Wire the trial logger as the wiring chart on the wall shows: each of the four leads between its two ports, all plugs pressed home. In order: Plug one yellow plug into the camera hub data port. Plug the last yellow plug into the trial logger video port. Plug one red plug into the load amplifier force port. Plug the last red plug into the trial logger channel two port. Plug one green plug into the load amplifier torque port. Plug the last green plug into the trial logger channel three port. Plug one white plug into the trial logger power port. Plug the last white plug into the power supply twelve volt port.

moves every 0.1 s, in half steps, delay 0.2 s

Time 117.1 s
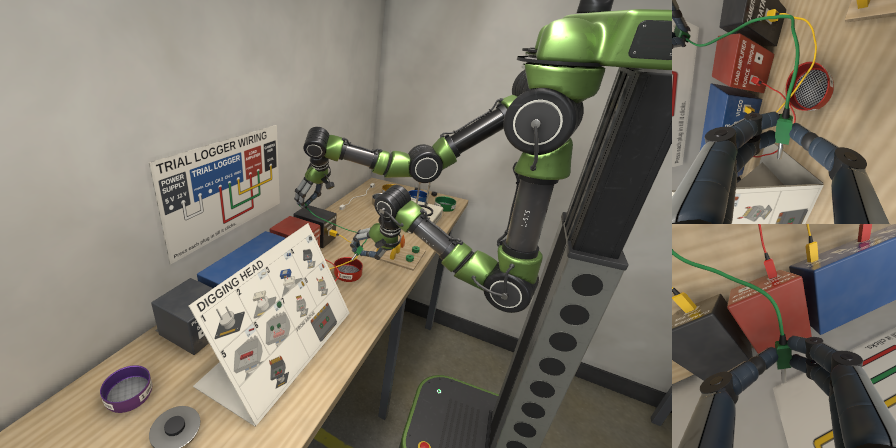C528 R478638548461592495437470428010t500486644i512513646m488512646e575594534 L525653498448571547572567480010t500513644i512487646m488486646e608629426

R535516490484474490500 L480522517481558521500
R541520489484470490500 L479524518477566522500
R541518487482468491500 L477526518475568520500
R542522487482468489500 L476524516473570519500
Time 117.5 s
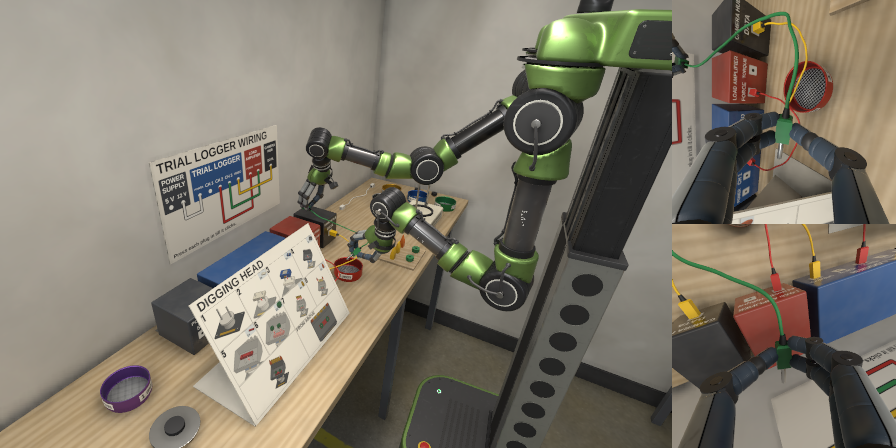C528 R482640547466593486444468423010t500486644i512513646m488512646e577597536 L522656500454570554558570459010t500513644i512487646m488486646e604629428

R542520487482470491500 L476526516470570517500
R542522487482472491500 L474524514468570515500
R544524487484472490500 L474526514465570512500
R542524487485474492500 L472524513463568510500
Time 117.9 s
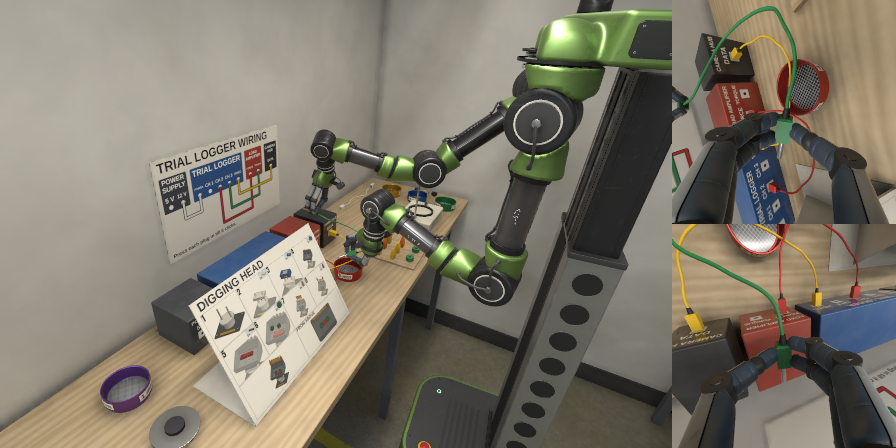C528 R488644545475593472455464418010t500486644i512513646m488512646e580600537 L519660503468574558531567432010t500513644i512487646m488486646e598629433

R542524487485476492500 L470524513461568506500
R542526487485478492500 L467524511458566503500
R542526485485480492500 L465524510456564501500
R544532485487484492500 L461522506453560497500
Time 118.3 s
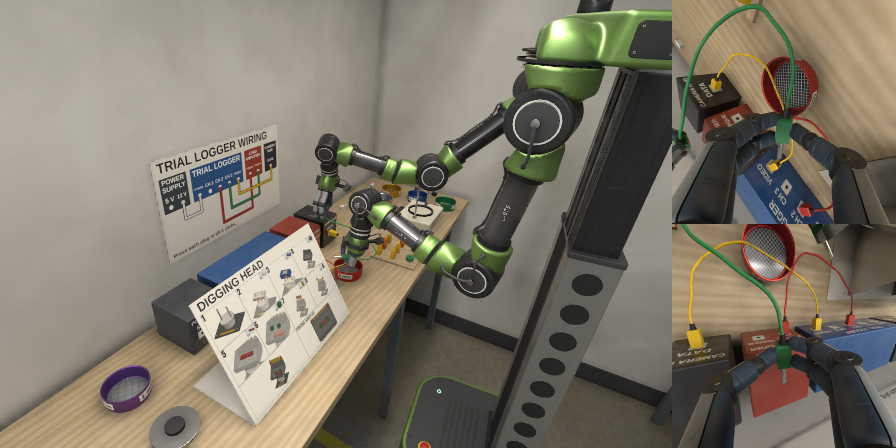C528 R495648542483591462465459416010t500486644i512513646m488512646e583603539 L514665504484584552500553415010t500513644i512487646m488486646e589628440

R544536485489488494500 L454522501448556494500m500524487
R542540485493494493500 L445522497444550489500
R540550485497502494500 L433522486439544485500
R530566485508512501500 L412522471441532485500
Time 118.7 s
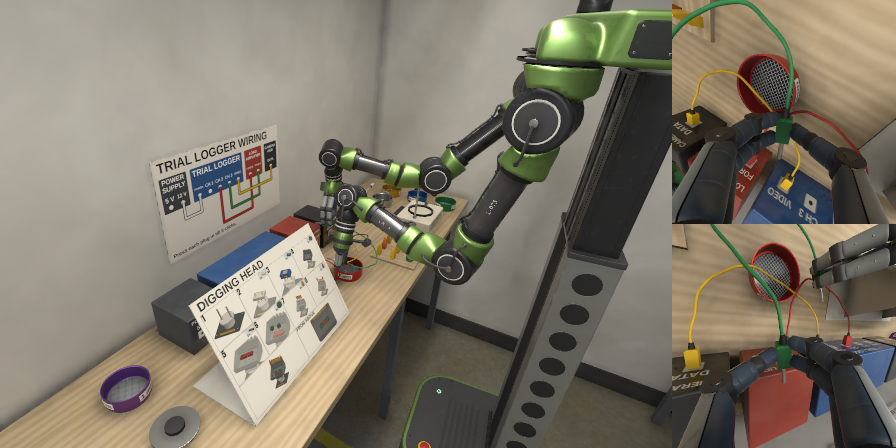C528 R501652540490589455470454416010t500486644i512513646m488512646e587606539 L508669505500595532472531409010t500513644i512487646m488486646e578624450

R520584487519520505500 L394520458447520488500
R508586489530524509500t500518493i500482492m500482492 L385516452463512498500
R500580490534522511500 L388512455479508505500
R497564492532518511500 L403508465492508511500
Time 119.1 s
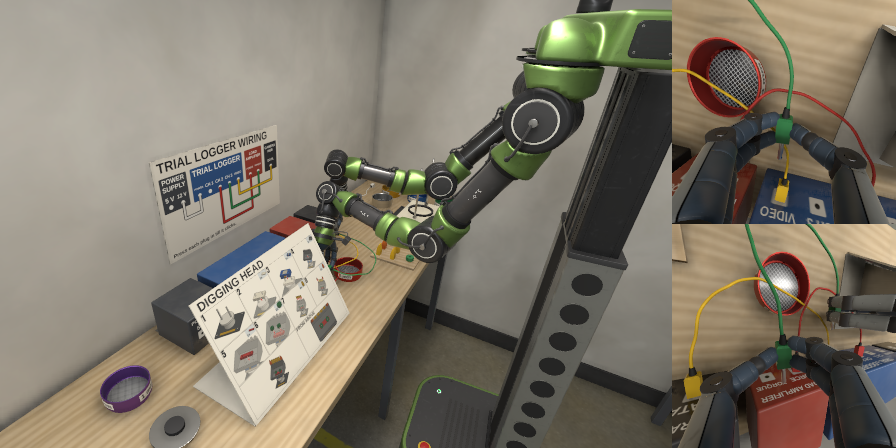C528 R505663538488590459465458416010t500486644i512513646m488512646e593611536 L495673500511599502458507409010t500513644i512487646m488486645e562615462

R495548493528514510500 L421504474500508512500
R497532496519510507500 L443500485504508512500
R498520498513506504500 L462500490506506509500
R500510500 L479498495
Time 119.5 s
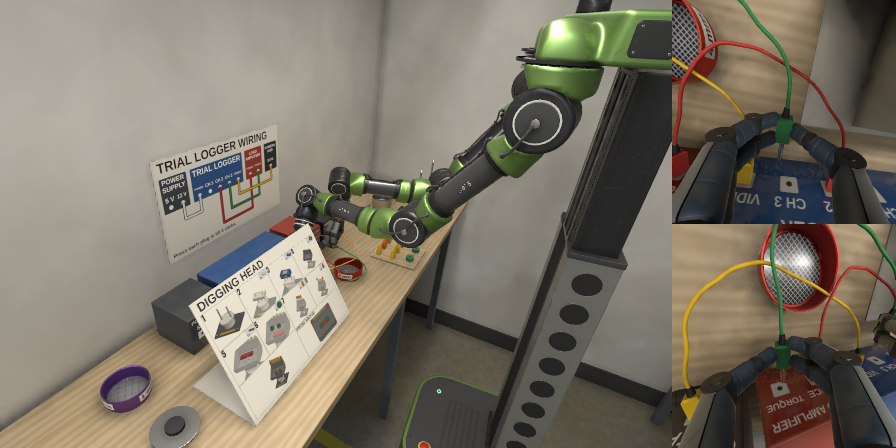C528 R504673537480595476459469414010t500485645i512512646m488511646e595613532 L480674495507600496454500411010t500513644i512487646m488486645e555610463

hold
R502500500502502500500
hold
R502498500 L502498500
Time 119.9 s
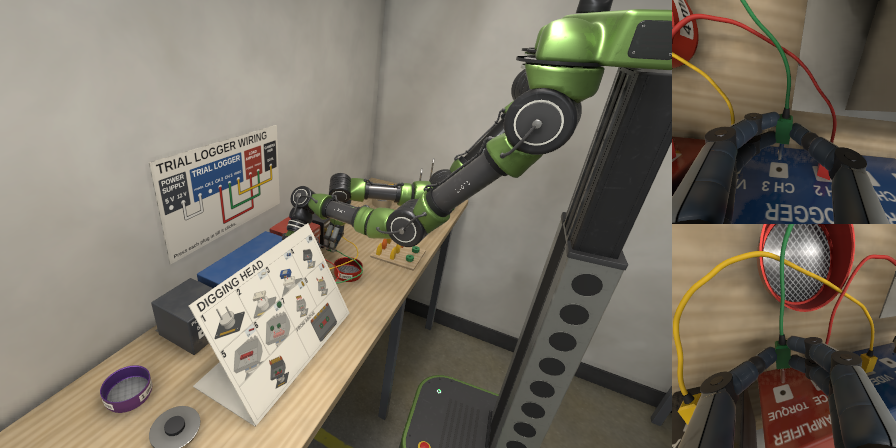C528 R504675538478596480458472414010t500485645i512512646m488511646e595613532 L476675494504600498452500412010t500513644i512487646m488486645e554610463

hold
hold
R498498502 L500498502500500502500
R497498505502498500500 L498500502501500504500
R491498508t500520491m500484492 L495502505501500508500
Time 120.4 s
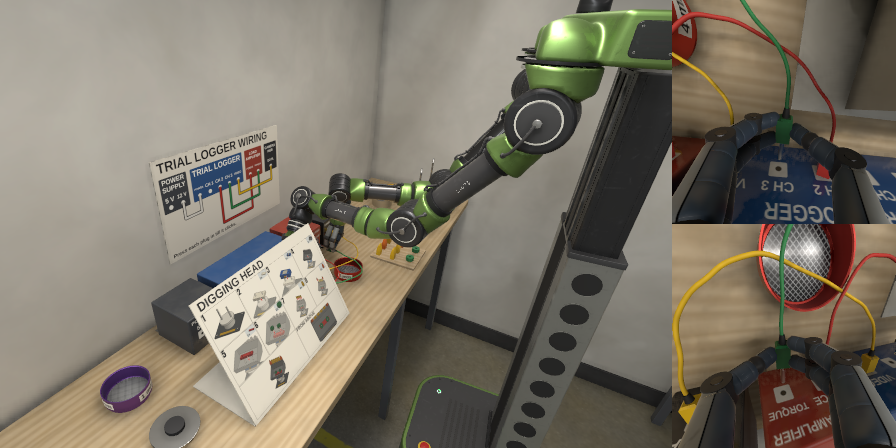C528 R504675537479596481457473414010t500485645i512512646m488511646e595613532 L476675494504600498452500412010t500513644i512487646m488486645e554610462

R487498510504496499500 L491502508500500512500
R485498510 L489502508500500512500
R485496510504496499500 L489502508500498512500
R485496510 L489502508
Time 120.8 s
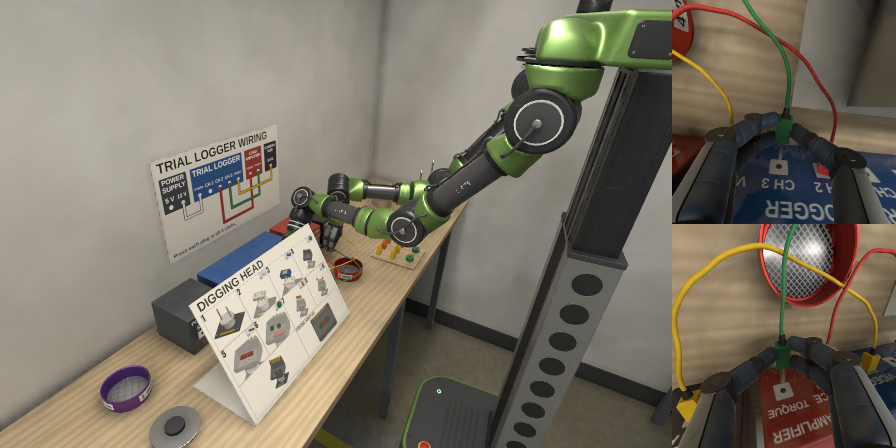C528 R502675539479596481458474413010t500485645i512512646m488511646e593611532 L474675495500600498452498412010t500513644i512487646m488486645e555610463

R485498510 L487500510
R485498510 L487498508
R487498510 L487498508500500502500
R487498510 L487498508
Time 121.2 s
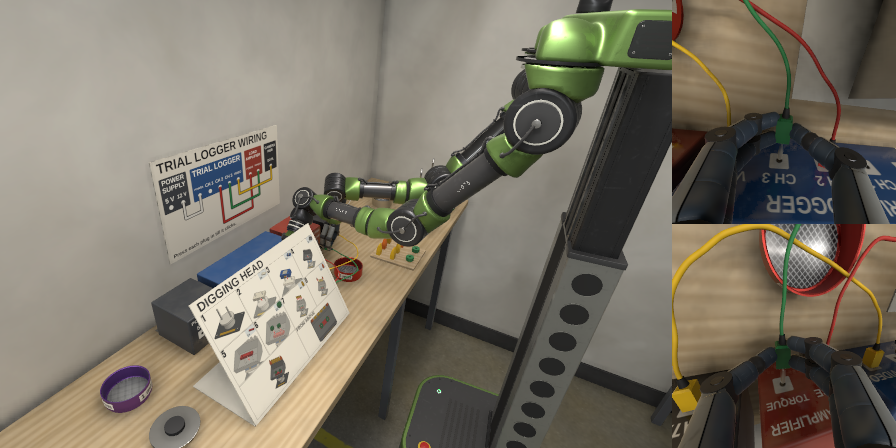C528 R499675540480596482459475412010t500485645i512512646m488511646e590609532 L472676496496600498453497412010t500513644i512487646m488486645e553609464

R487496508 L487498508
hold
hold
Rt500521490 L498496502t500475488i500526486
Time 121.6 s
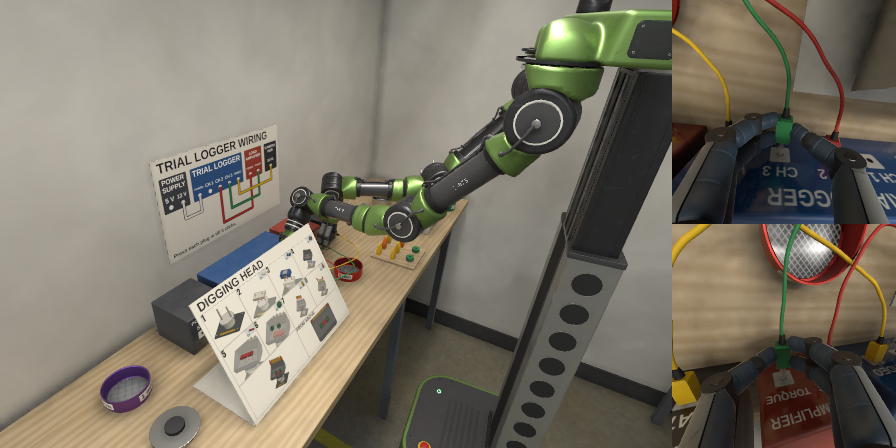C528 R497675542480596482459475412010t500485645i512512646m488511646e587607533 L470676497496600498453496412010t500513644i512487646m488486645e551607465

Rt500524488i500480490m500481491
Rt500527486i500478489m500479490
Rt500528485i500477488m500478489
hold
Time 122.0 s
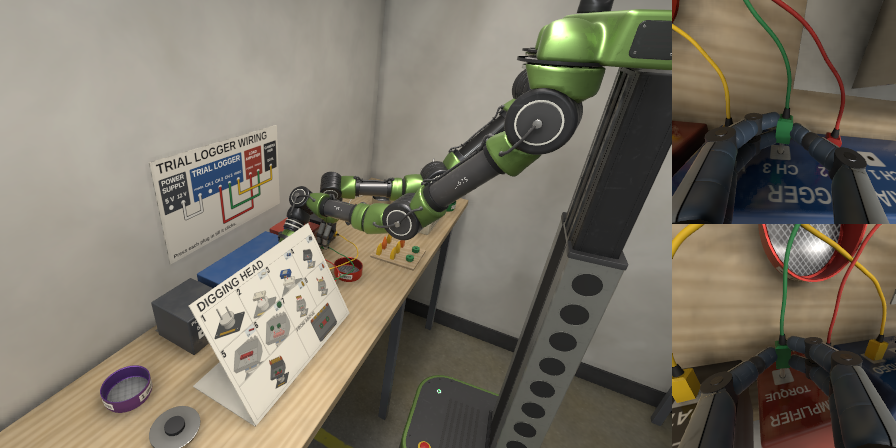C528 R497675542480596482459475412009t500485645i512512646m488511646e587607533 L470676497496600498453496412010t500514645i512488646m488487645e551606465

R496498503 L496498503
R493498505 L493498505500500502500
R487498508 L487498508503500504500
R482498513 L482498511
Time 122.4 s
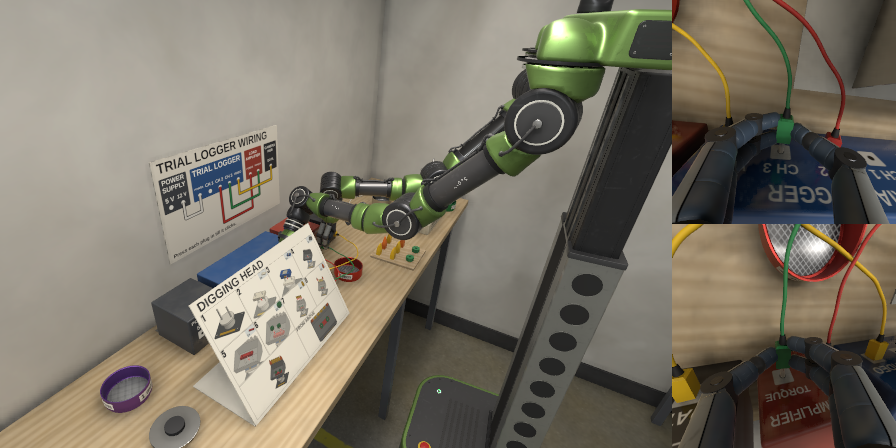C528 R497675542480596482459475412009t500485645i512512646m488511646e587606533 L470676497496600498453496412010t500514645i512488646m488487645e551606466

R478498514 L480498513503500506500
R478498516 L478498514503500506500
R474498516 L476496516
R471498519 L470496517503500506500t500473486i500524488
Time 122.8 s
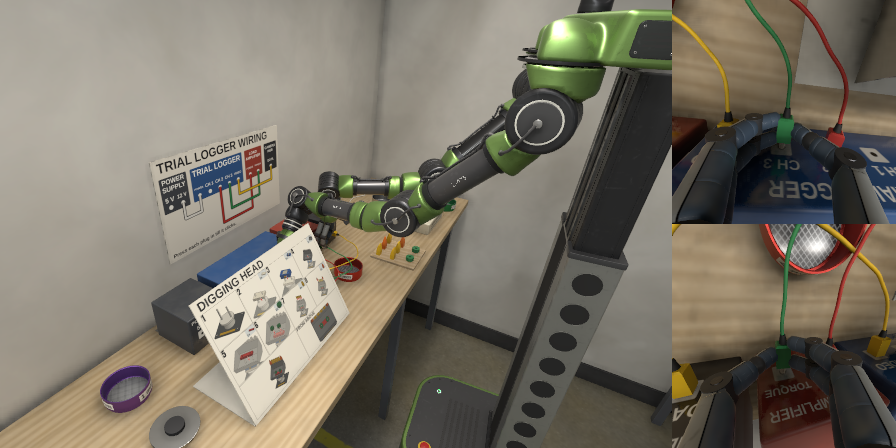C528 R495675543481596482459476412009t500485645i512512646m488511646e584604533 L468676498494600499453496412010t500514645i512488646m488487645e549604467

R469500519 L470498517503500506500
R474498516 L474498514503500506500
Lt500471483i500523489m500520491
Rt500528484i500477489
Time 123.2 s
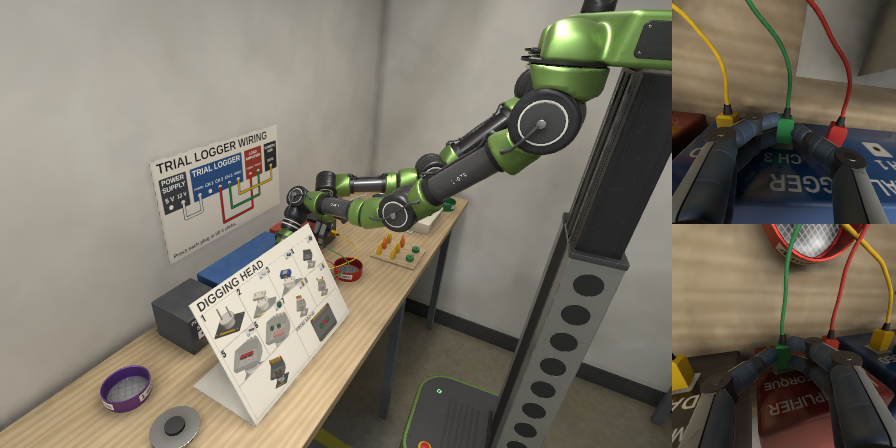C528 R493675544481596482459476412009t500486645i512512646m488511646e580600534 L466676499493600500453496412010t500514645i512488646m488487645e548602468

R489498506 L483498511
R496498503 L491498506
R502498498 L496498503
R508498497 L502496500
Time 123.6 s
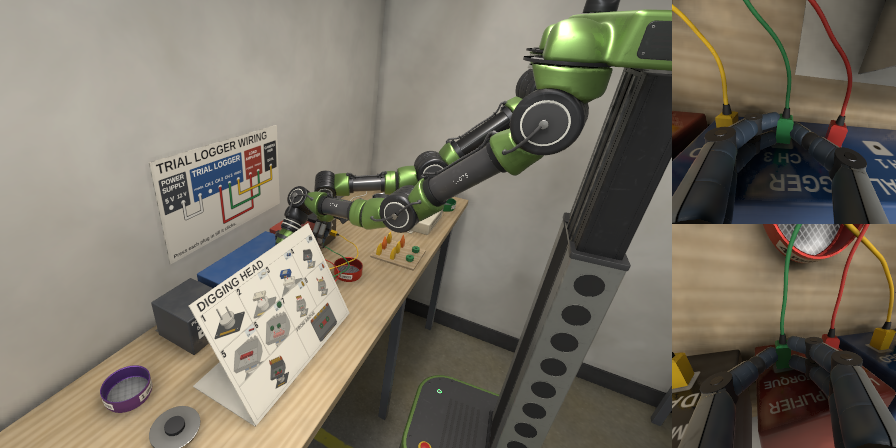C528 R493675544481596482459476412009t500486644i512512646m488511646e580600534 L466676499492600500452496412009t500514645i512488646m488487645e548603467

R508498497 L502496500
hold
hold
Rt500523488i500481492m500482492
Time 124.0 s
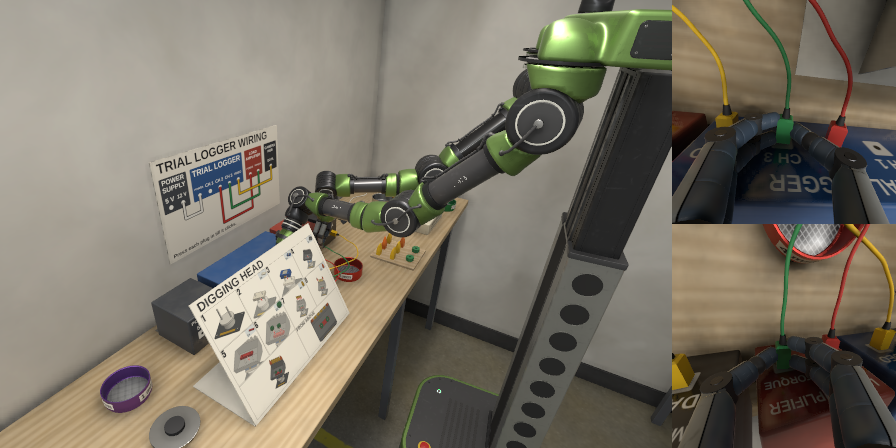C528 R493675544480596482459475412009t500486644i512512646m488512646e582603534 L466676499491600501452496412010t500514645i512488646m488487645e550606466

Rt500520490i500484493m500485493
Rt500523488i500482492m500482492
Rt500519491i500485494m500486494
R504498499t500507497i500495498m500495498
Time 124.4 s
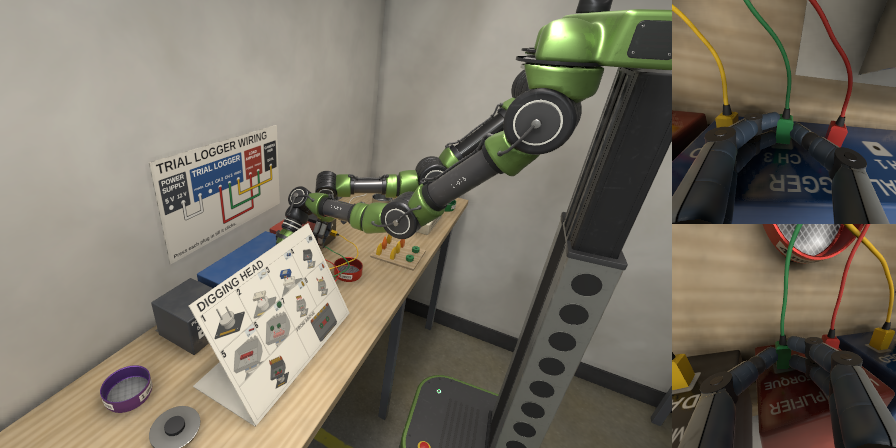C528 R493675544479596483459475412009t500486644i512512646m488512646e583603534 L466676499491600501453496412010t500514645i512488646m488487645e550606466

R502498500t500499500i500501500m500501500
Rt500498500i500502500m500502500
Rt500497500i500503500m500503500
Rt500497500i500504500m500504500
Rt500492500i500509500m500508500
Rt500494500
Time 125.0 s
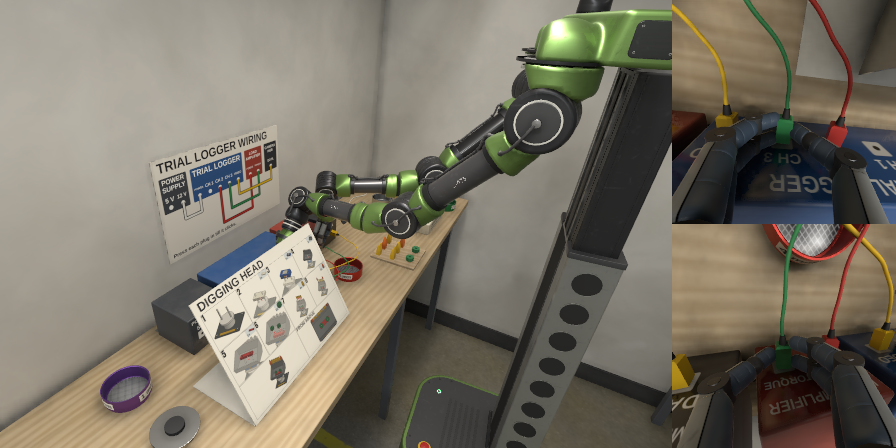C528 R493675544480596483459475412015t500482645i512515646m488515646e583603534 L466676499491600501453496412010t500514645i512488646m488487645e550606466

Rm500506500
hold
hold
Lt500478488i500518492m500516493
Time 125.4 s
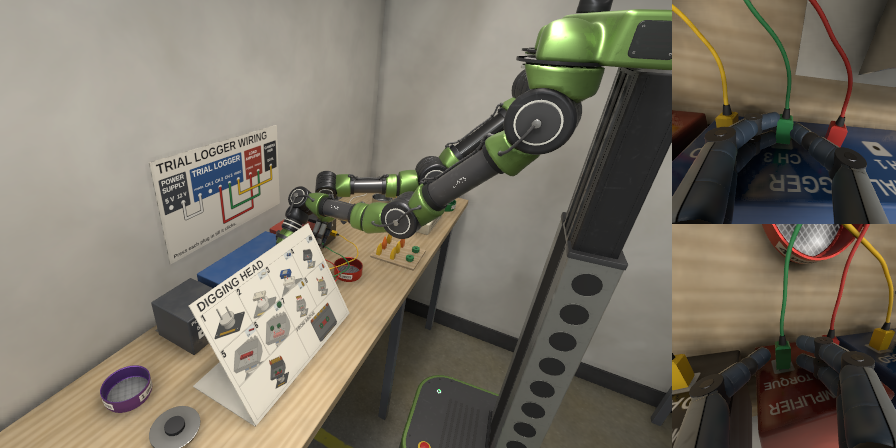C528 R493675544480596483459475412030t500476645i512523646m488522646e583603534 L466676499491600501453496412010t500514645i512488646m488487645e550606466

Rt500500501 Lt500492497i500506498m500506498
Lt500501500i500499500m500499500
Lt500502500i500498500m500498500
L502498500t500503500i500497500m500497500
Lm500497500
Lt500502500i500498500m500497500
R502498502 Lm500497500
L502496502m500497500
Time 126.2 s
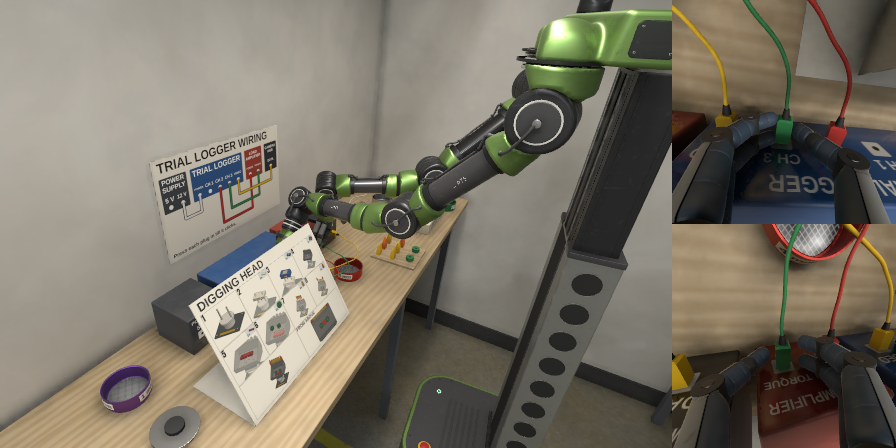C528 R493675544480596483459475412030t500476646i512523646m488523646e583603534 L466676499491600501453496412018t500518645i512483646m488484645e551606466

L504494501500504500500m500496501
L508492501500508502500
hold
hold
hold
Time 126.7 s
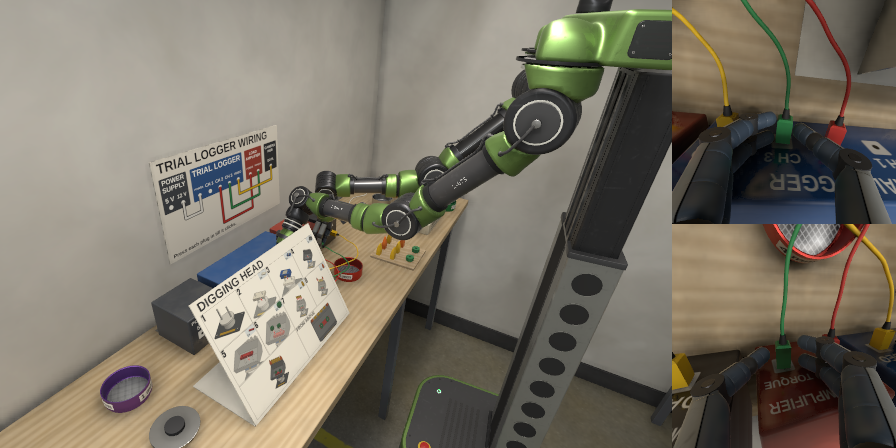C528 R493675544480596483459475412030t500476646i512523646m488523646e583603534 L467675499490600501451496413019t500518645i512483646m488481646e552607465

Lt500501500i500498500m500501500
hold
Lt500496500i500504500m500504500
Li500504500
Lm500504500
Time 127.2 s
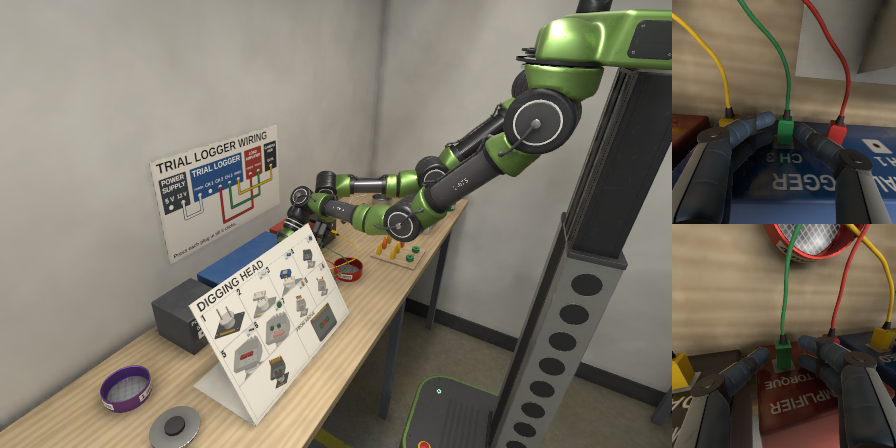C528 R493675544480596483459475412030t500476646i512523646m488523646e583603534 L467675499490599501450496414020t500519645i512482646m488482646e552608465

Lt500502500i500504500m500504500
Li500504500m500504500
Li500499500m500504500
Li500499500m500504500
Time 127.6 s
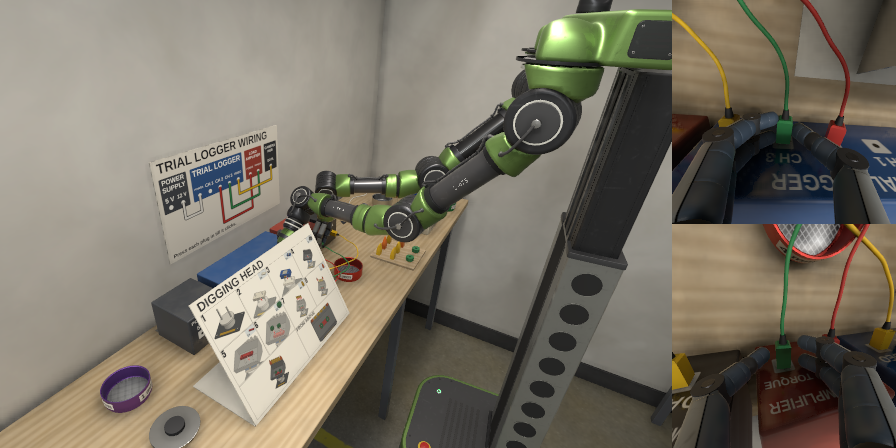C528 R493675544480596483459475412030t500476646i512523646m488523646e583603534 L467675499490599501450496413015t500518645i512486647m488486646e552608465

L502498498t500494498i500505498m500504498
Lt500482493i500515495m500512495
Lt500473486i500522490m500520490
Lt500472485i500523489m500522489
Lm500523488
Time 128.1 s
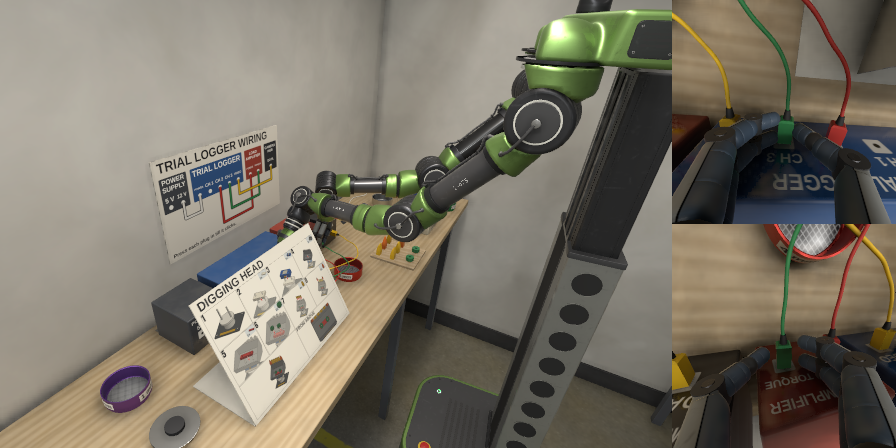C528 R493675544480596483459475412030t500476646i512523646m488523646e583603534 L467675499490600501450496414011t500516644i512488646m488488646e552608465

Lt500474486
Li500523488
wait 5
L502496498
hold
hold
L498496500
L494496503502500500500
L491496506
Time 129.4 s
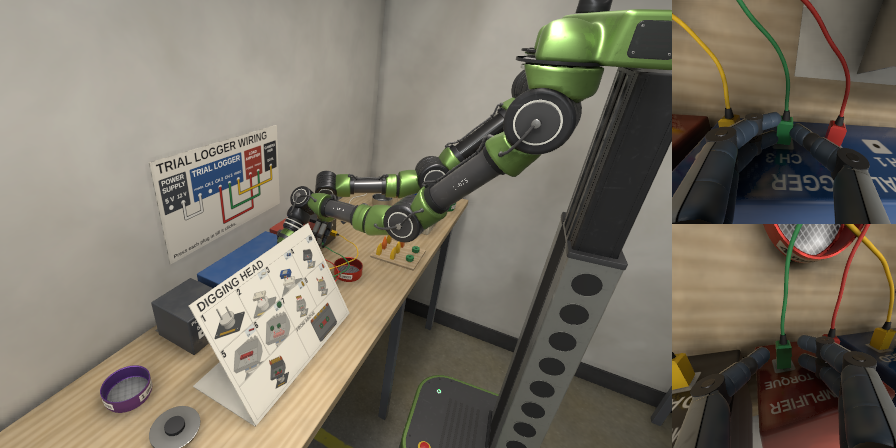C528 R493675544480596482459475412030t500476646i512523646m488523646e583603534 L467675499490600501450496414009t500514644i512488646m488488646e552608465

L485496508504502499500
L482496511506502499500
L482496511
L483496509504500501500
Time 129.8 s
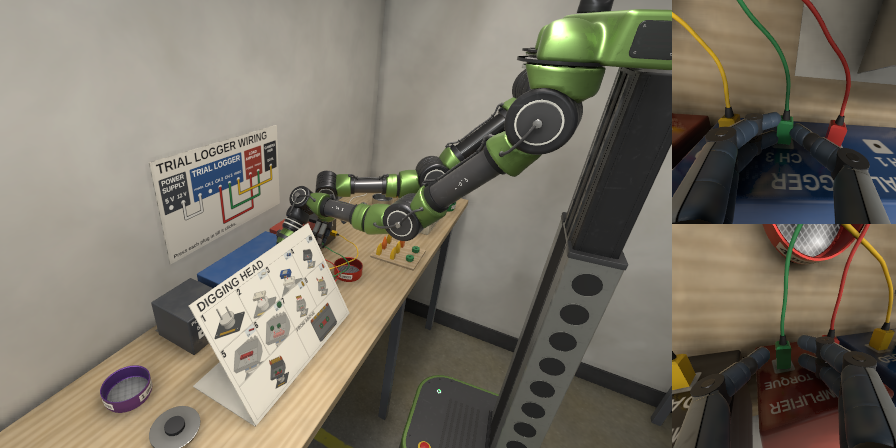C528 R493675544480596483459475412030t500476646i512523646m488523646e583603534 L467675499491600502450497414010t500514644i512488646m488488646e551606465

L485496508i500523489m500522490
L491496506
L496496503
L502496500
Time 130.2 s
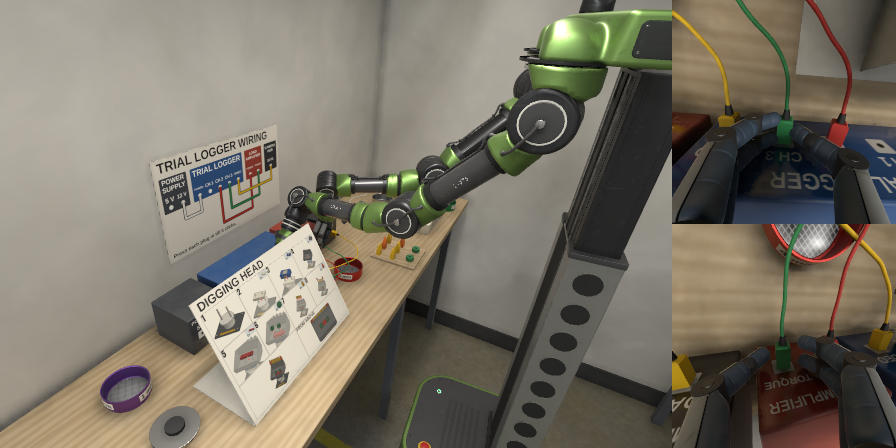C528 R493675544479596483459475412030t500476646i512523646m488523646e582602534 L466675499492600503449499414009t500514643i512488646m488488646e550605465

R500500500 L506496497
hold
hold
hold
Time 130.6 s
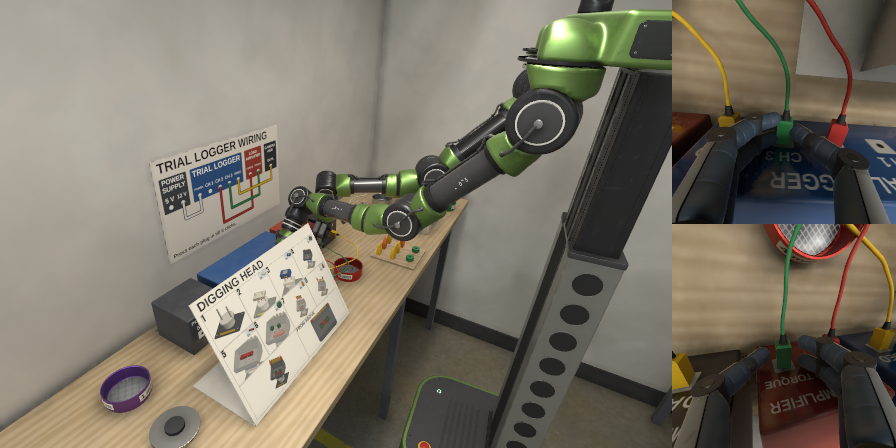C528 R493675544480596482459475412030t500476646i512523646m488523646e582602534 L466675499491600504449499414009t500514644i512488646m488488646e552607464

hold
Lt500480490i500518492m500517492
L502496500t500493497i500506498m500506498
Lt500501500i500499500m500499500
L502496500t500502500i500498500m500498500
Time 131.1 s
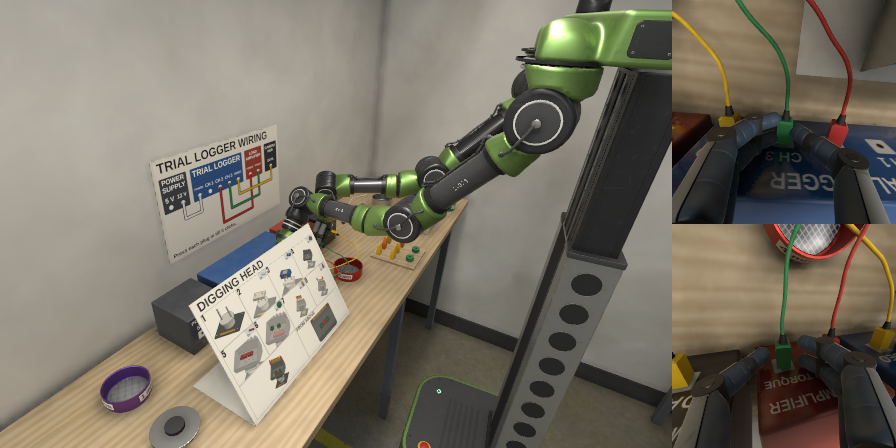C528 R493675544480596483459475412030t500476646i512523646m488523646e583603534 L467675499491600504449499414012t500516644i512487646m488487646e552608464

Lt500503500i500497500m500497500
Lt500504500i500496500m500496500
Lt500507501i500491500m500491500
Lt500505501i500493500m500490500
Lm500491500
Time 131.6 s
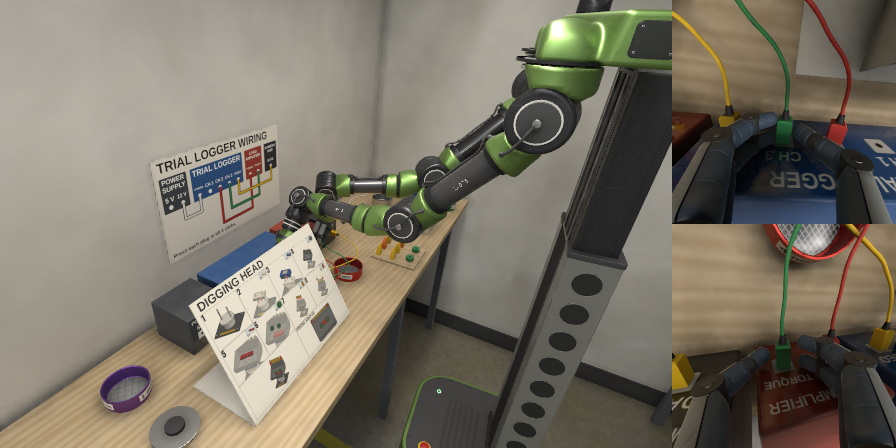C528 R493675544480596483459475412030t500476646i512523646m488523646e583603534 L467675499491600504449499414021t500520644i512482646m488483646e552608464

Lm500493500
Lt500501501
hold
L502498502m500499500
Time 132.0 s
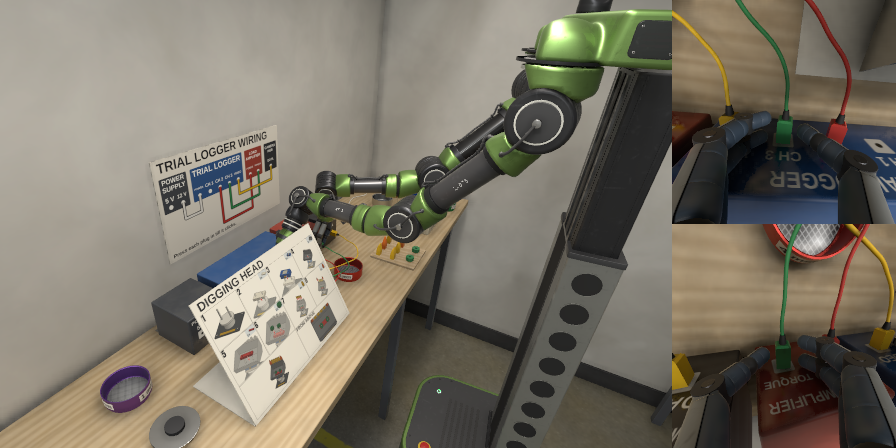C528 R493675544480596483459475412030t500476646i512523646m488523646e583603534 L467675499491600504449499414031t500523645i512478646m488474646e552608464

Lm500501500
hold
Lm500502500
Lm500502500
Lm500503501
R504494499 L504494497
R508484499 L506486497m500503500
R512474498 L509474494
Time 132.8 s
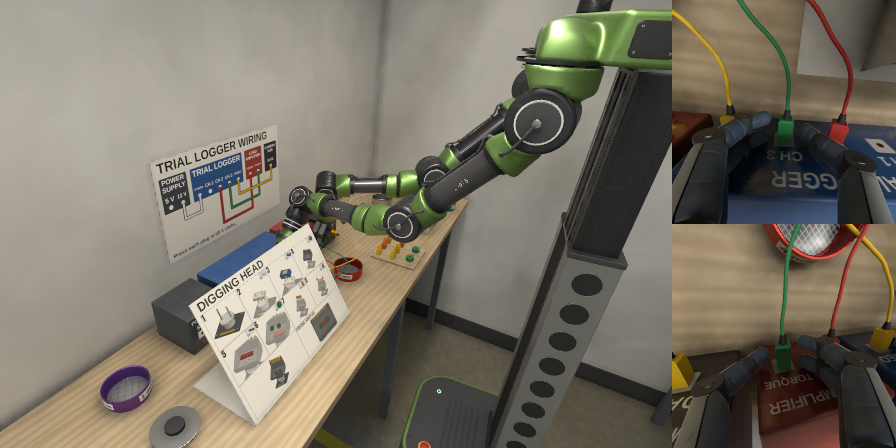C528 R493675544480596483459475412030t500476646i512523646m488523646e583603534 L467675500491600504449499414031t500524646i512477646m488475647e552608464

R516462499 L515464495m500503499
R524454500498504502500 L524456498500496498500m500501500
R531446503497508505500 L535452503501492496500
R544446507493514509500 L547454513503484495500m500499500
